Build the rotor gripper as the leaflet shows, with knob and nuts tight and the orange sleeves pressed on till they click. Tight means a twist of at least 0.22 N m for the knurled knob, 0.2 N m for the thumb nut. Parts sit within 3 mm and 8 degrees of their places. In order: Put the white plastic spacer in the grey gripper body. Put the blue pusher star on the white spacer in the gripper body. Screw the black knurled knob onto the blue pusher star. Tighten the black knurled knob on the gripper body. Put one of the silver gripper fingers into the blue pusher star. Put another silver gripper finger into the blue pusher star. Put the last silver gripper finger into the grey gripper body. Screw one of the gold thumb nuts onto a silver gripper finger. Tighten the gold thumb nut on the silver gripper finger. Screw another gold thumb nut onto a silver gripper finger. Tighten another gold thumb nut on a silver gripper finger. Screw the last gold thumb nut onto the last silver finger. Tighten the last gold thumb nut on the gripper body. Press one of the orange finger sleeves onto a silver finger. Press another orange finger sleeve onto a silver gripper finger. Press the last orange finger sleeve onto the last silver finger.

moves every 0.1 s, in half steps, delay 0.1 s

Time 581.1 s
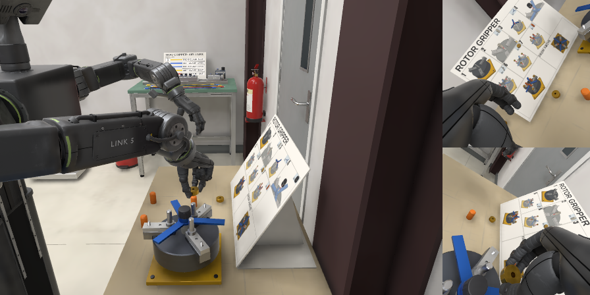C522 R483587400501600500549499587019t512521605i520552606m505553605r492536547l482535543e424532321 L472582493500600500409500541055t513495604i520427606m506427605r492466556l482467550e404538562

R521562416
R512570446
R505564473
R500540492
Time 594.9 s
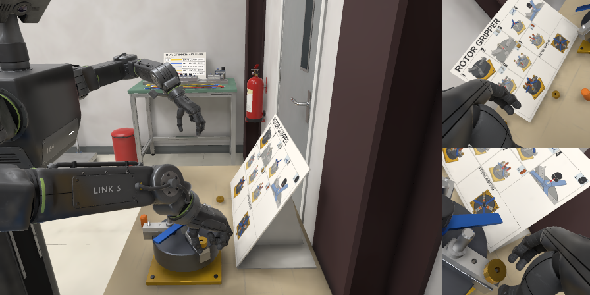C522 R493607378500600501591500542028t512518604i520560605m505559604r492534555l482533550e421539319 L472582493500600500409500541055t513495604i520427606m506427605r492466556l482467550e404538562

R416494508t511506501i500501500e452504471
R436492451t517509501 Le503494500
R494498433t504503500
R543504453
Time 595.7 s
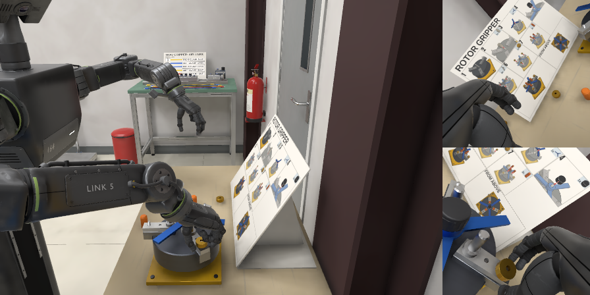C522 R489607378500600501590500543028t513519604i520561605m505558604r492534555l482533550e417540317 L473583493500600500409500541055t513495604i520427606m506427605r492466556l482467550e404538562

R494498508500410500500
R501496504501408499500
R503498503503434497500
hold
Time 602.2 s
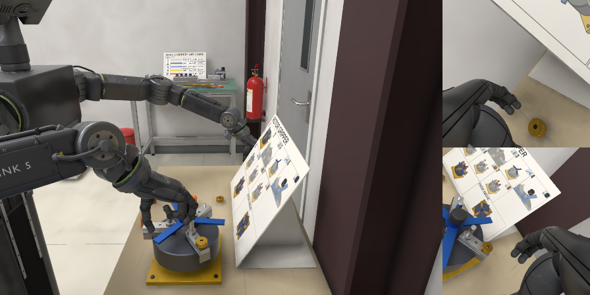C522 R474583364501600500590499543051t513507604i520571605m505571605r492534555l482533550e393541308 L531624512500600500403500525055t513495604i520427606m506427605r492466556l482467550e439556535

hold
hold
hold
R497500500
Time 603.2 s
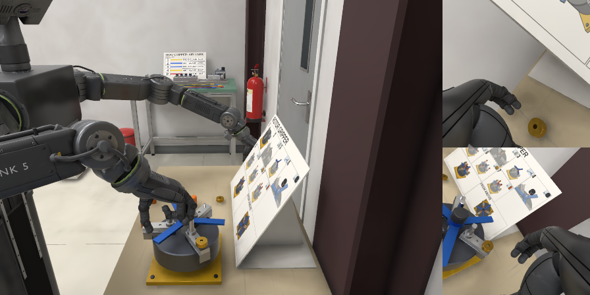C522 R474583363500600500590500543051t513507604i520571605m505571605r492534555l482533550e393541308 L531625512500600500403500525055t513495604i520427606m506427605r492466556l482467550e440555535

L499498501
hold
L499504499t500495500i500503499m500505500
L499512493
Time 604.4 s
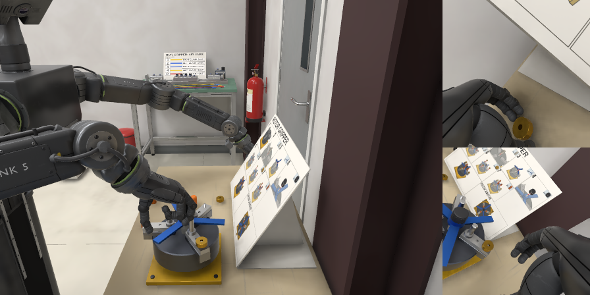C522 R474583363500600500590500543051t513507604i520571605m505571605r492534555l482533550e393541308 L531632510500600500403499525033t513484604i520439605m505439605r492466556l482467550e441560531

Lt500496500i500504500m500505500
Lt500496500i500504500m500505500
Lt500496500i500504500m500505500
Lt499500500i500504500m499500500
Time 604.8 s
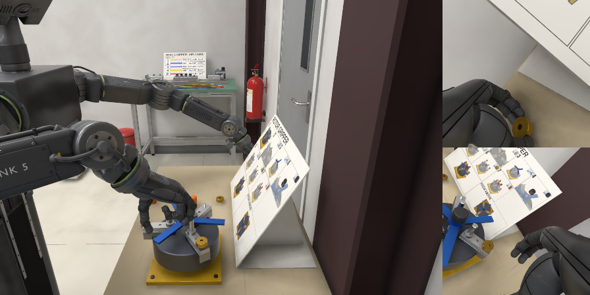C522 R474583363500600500590500543051t513507604i520571605m505571605r492534555l482533550e393541308 L531632510500600501403500525024t513480605i520443605m505445605r492466556l482467550e441560531

Li500505500m500499500
Lt500494499i500501500m500503499
Lt501486497i499503499m500507498r500500498l500500498
Lm500506498
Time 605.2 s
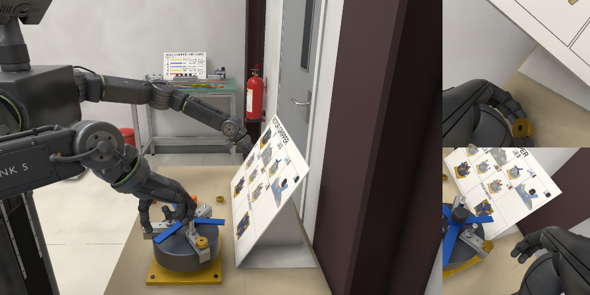C522 R474583363500600500590500543051t513507604i520571605m505571605r492534555l482533550e393541308 L531632510500600501403500525022t512481605i520446606m505446606r492466556l482467550e441560531

L499486501t502486496i499505498m500507497r500500497l500500498
L499464501l500500498
L499432501499500499500i499506498r500500498
L497404500r500500498l501500498
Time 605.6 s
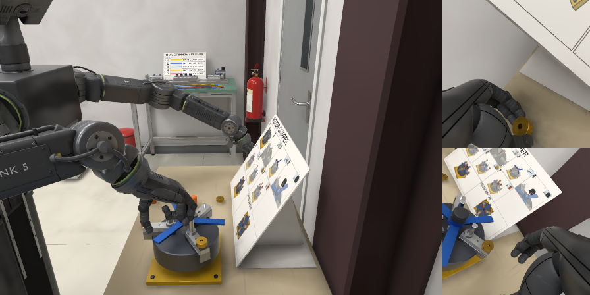C522 R474583363500600500590500543051t513507604i520571605m505571605r492534555l482533550e393541308 L531630511500600501403500525020t514478604i520445605m506446605r492466553l482467547e441559532

L496384499t500486496i499507498m499508497r500500498e491436525
L496372499t500484496i499508498r500500498l500500498
L497368500t500482495m499509497r500500498
L497366500r500500498l500500498
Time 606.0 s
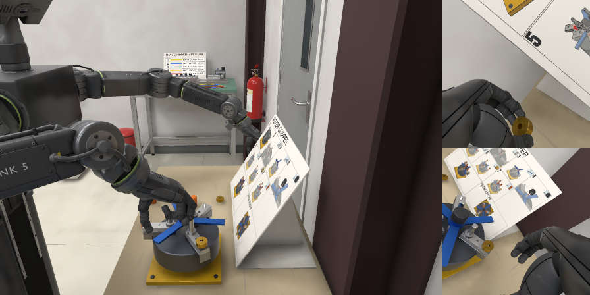C522 R474583363500600500590500543051t513507604i520571605m505571605r492534555l482533550e393541308 L531614510501600500403501525020t514478604i519445605m505447605r492466551l483467546e439548537

L492370494i499509497m500509496r500499498l500499499
L482376487
L464400465e484446512
L439438439e477458519
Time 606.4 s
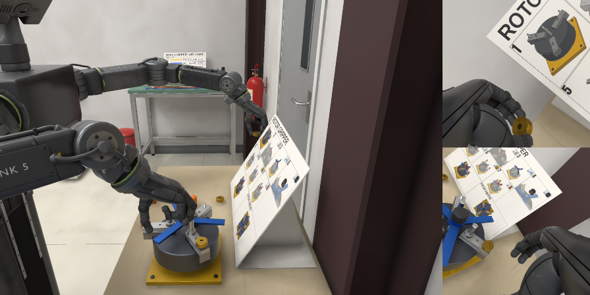C522 R474583363500600500590500543051t513507604i520571605m505571605r492534555l482533550e393541308 L530589510501600500403501525019t513478604i519446605m505447605r492466548l482466544e437539540

L418474418r499499499l500499499e476470521
L408492408
L407498403
L407500403
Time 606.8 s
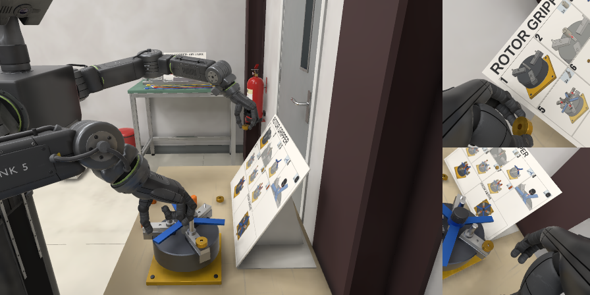C522 R474583363500600500590500543051t513507604i520571605m505571605r492534555l482533550e393541308 L518581497501600500403501525019t513478604i519446605m505447605r491465547l482465543e432532544

L407500403
L407500403
L407500403e514486483
L409502402e523482472
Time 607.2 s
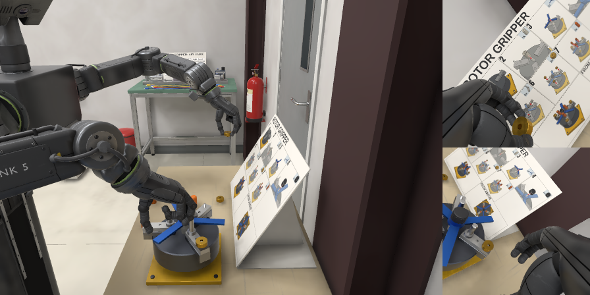C522 R474583363500600500590500543051t513507604i520571605m505571605r492534555l482533550e393541308 L502581480501600500403501525019t513478604i519446605m505447605r491465547l482465543e431531544

L421510398e536484457
L444524390e554494435
L468538383e565504415
L487546380
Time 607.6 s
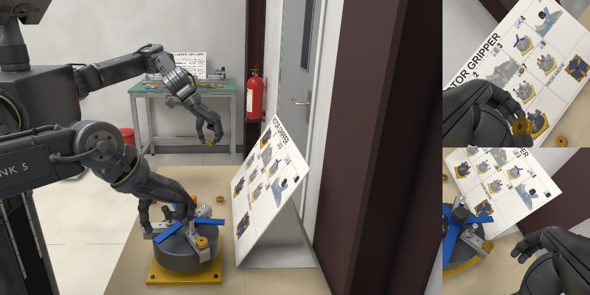C522 R474583363500600500590500543051t513507604i520571605m505571605r492534555l482533550e393541308 L490582464501600500403501525019t513478604i519446605m505447605r491465547l482465543e437528537

L495548380499500501500
L498548380
L498550383e549530386
L499548384e539530388
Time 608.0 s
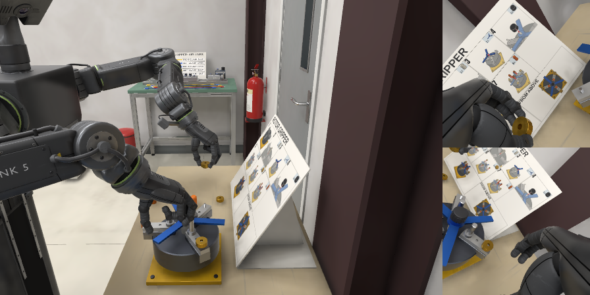C522 R474583363500600500590500543051t513507604i520571605m505571605r492534555l482533550e393541308 L488591440500600500403499525019t513478604i519446605m505447605r491465547l482465543e449531519

L498544397e529530394
L499536415e519528413
L498524443
hold
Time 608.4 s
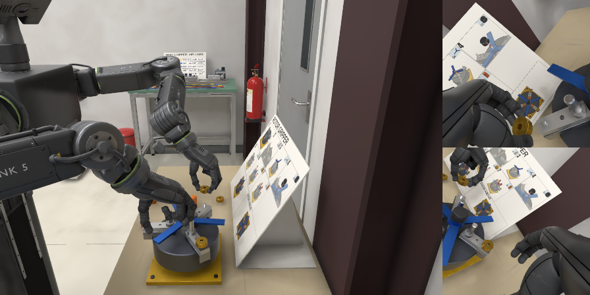C522 R474583363500600500590500543051t513507604i520571605m505571605r492534555l482533550e393541308 L488599421499600501403499525019t513478604i519446605m505447605r491465547l482465543e455536500

hold
hold
hold
hold
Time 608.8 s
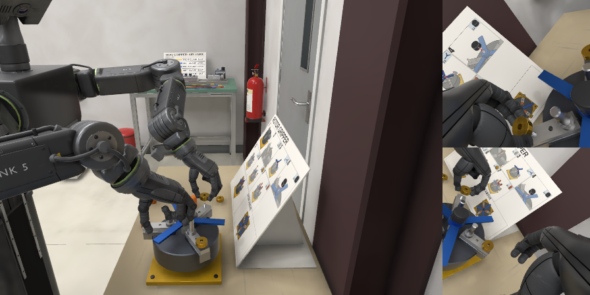C522 R474583363500600500590500543051t513507604i520571605m505571605r492534555l482533550e393541308 L488601417500600500403500525019t513478604i519446605m505447605r491465547l482465543e455538497

hold
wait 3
L499500504
L499504504
L497508506
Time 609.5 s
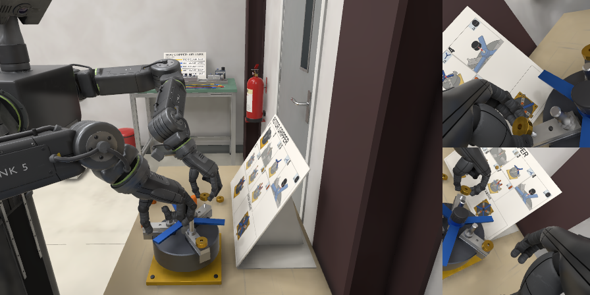C522 R474583363500600500590500543051t513507604i520571605m505571605r492534555l482533550e393541308 L488601417500600500403500525019t513478604i519446605m505447605r491465547l482465543e455538497

L497510506
L497510503
L499512501
L499512501
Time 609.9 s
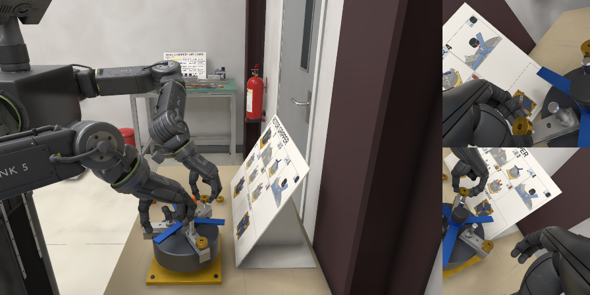C522 R474583363500600500590500543051t513507604i520571605m505571605r492534555l482533550e393541308 L488603418500600500403500525019t513478604i519446605m505447605r491465547l482465543e455539497

L497512503
L497510503
L497506503
hold
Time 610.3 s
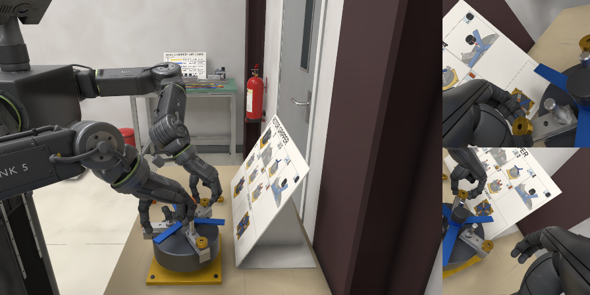C522 R474583363500600500590500543051t513507604i520571605m505571605r492534555l482533550e393541308 L488605418500600500403500525019t513478604i519446605m505447605r491465547l482465543e455540497

hold
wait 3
L499500501500510500500
L499500501500524500500
L499502501500536500500t499482495r500499500
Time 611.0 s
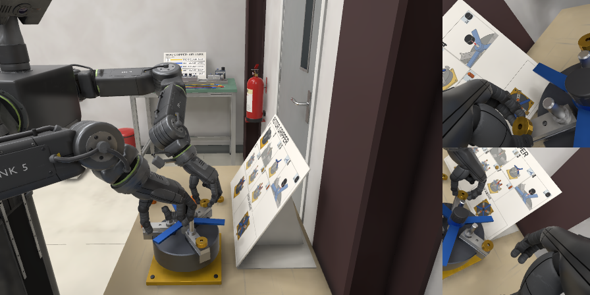C522 R474583363500600500590500543051t513507604i520571605m505571605r492534555l482533550e393541308 L488606418500600500404500526019t513478604i520446605m505447605r491465547l482465543e455541497

L499502501500540500500
L499500501500540500500
L497500503500540500500
L499500501499540499500
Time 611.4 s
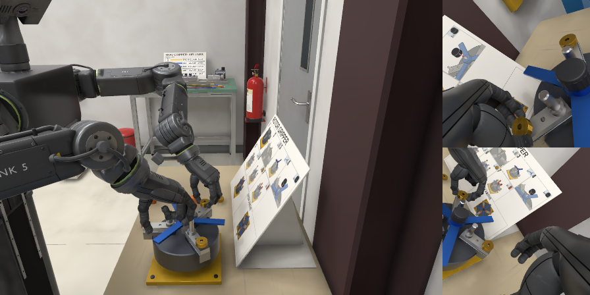C522 R474583363500600500590500543051t513507604i520571605m505571605r492534555l482533550e393541308 L488606417500600500412500547019t512478605i519446605m505447605r491464547l482465543e455541501

L499502501499540499500
L499500501499540501500
L499500501499540501500
L500500503500532500500
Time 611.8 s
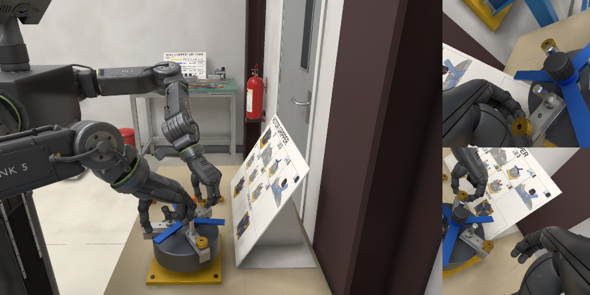C522 R474583363500600500590500543051t513507604i520571605m505571605r492534555l482533550e393541308 L488606417500600500426500568019t512478605i519446605m505447605r491464547l482465543e454540504

hold
hold
hold
hold
